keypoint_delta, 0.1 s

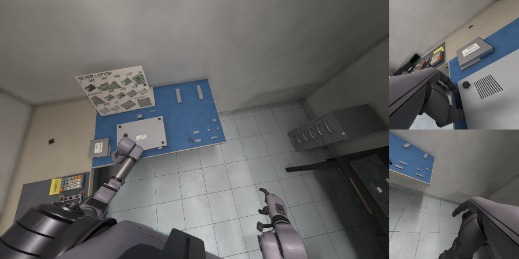R 336 732 -95, 0 100 0, 32 0 95, 56, tips 15 -2 124, 25 95 126, 5 44 74, -11 40 66, -27 38 60. L -472 877 149, -1 100 0, 92 1 39, 19, tips 15 -24 124, 23 -70 125, 5 -45 63, -12 -43 56, -28 -41 51. Base. Head 19 69. Camera 1710, 0 93 36, 100 0 0

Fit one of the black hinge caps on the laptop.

R500500500t500501501i500500500m500500500r500500500l500500500 L501503500485501494513501506t504474493i498526491m500500501r500500500l500500500 B500500500
